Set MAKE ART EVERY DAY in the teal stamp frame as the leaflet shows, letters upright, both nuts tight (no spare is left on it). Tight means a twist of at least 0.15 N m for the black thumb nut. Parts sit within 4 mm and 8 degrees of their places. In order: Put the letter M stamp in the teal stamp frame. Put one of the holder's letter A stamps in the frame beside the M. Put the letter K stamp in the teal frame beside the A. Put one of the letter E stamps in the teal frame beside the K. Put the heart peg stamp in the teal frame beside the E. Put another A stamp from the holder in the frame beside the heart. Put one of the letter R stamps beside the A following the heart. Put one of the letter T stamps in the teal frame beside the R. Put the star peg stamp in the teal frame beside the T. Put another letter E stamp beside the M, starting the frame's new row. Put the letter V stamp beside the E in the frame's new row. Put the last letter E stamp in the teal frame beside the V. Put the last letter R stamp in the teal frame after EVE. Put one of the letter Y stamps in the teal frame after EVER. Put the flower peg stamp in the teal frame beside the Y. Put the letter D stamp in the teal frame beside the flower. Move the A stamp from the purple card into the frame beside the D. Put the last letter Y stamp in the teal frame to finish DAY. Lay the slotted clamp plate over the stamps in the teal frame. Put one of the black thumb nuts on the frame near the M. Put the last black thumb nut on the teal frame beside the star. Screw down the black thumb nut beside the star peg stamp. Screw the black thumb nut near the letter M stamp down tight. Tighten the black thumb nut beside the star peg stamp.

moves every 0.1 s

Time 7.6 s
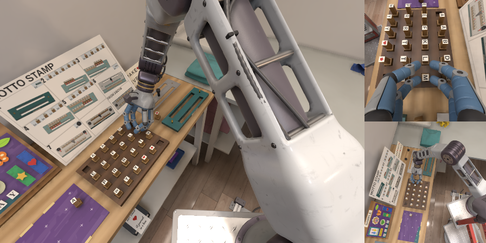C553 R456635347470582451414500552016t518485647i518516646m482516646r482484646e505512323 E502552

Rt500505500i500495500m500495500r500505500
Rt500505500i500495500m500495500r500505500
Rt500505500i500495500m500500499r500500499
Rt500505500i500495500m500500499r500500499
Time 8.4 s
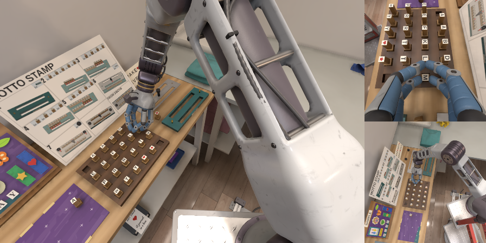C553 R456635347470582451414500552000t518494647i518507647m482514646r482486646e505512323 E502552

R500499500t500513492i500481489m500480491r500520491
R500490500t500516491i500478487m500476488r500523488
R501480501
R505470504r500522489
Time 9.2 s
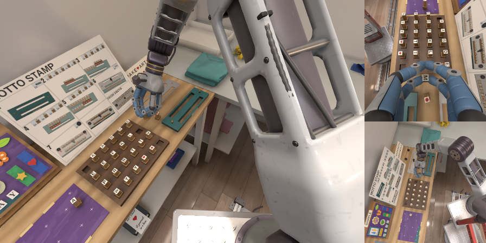C553 R467620354470582451415500553000t518496645i518506645m482512646r482488645e513504320 E502552

R545501530
R545503531500502500500
R541504528
R532512521500501499500
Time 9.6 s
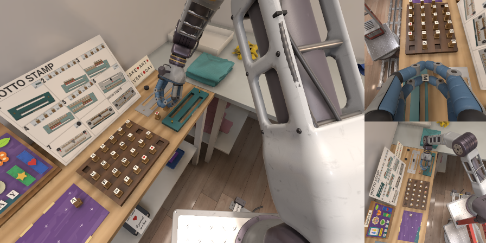C553 R485622366468582452416500555000t518496645i518506645m482512646r482488645e524507327 E502552

R521522513500501499500
R510524505
R503520500
R500512498
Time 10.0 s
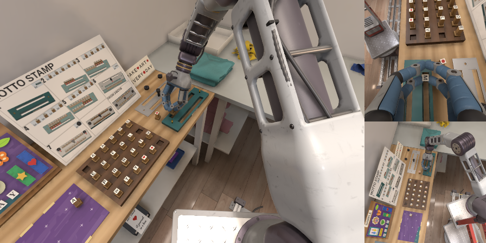C553 R489630368468582452417500555000t518496645i518506645m482512646r482488645e526513332 E502552

hold
hold
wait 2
R500501500499501501500
R499503499498502502500
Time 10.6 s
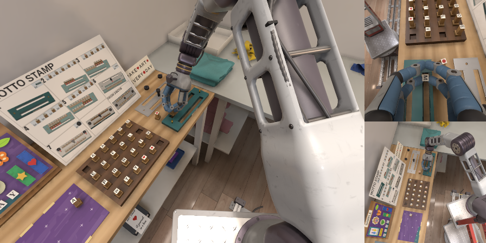C553 R489631368468582452417500556000t518496645i518506645m482512646r482488645e526514332 E502552

R499505499
R499507499
R500508500
R500508500i500479488m500478489
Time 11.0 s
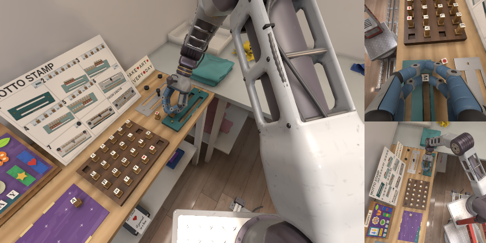C553 R488634367466581451418500557000t518496645i518506645m482512646r482488645e526516334 E502552

R500507500t500509495i500485492m500482492r500517493
R500505499t500500499i500496498m500492498r500508498
R500503499t500494501i500505501m500498501r500501501
Rt500494501i500506501m500499501r500501501
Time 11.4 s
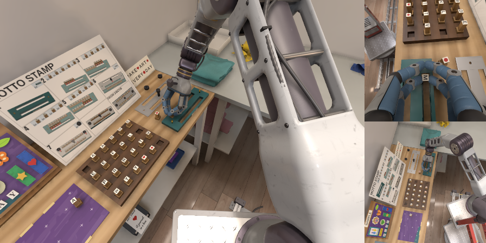C553 R488636367466581451418500557000t518493646i518507646m482513647r482487646e526517334 E502552

Ri500505501
Rm500497499
Rm500496499r500503499
hold
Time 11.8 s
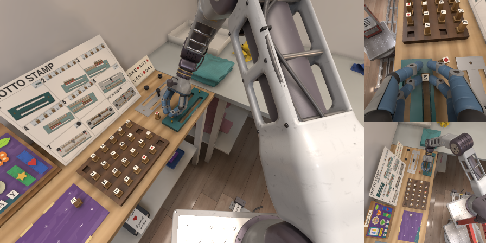C553 R488636367466581451418500557007t518489647i518511646m482514648r482487647e526517334 E502552

Rm500495498r500504499
Rt500497500i500503500m500498498r500501499
Rt500493500i500507500m500502498r500496499
R500501500t500494500m500503498
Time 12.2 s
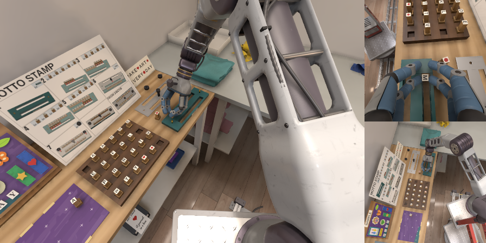C553 R488636367466581451418500557015t518484647i518515646m482514646r482485647e526517334 E502552

Rm500504499r500496499
Rm500503500
Rm500502501
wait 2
R500498500
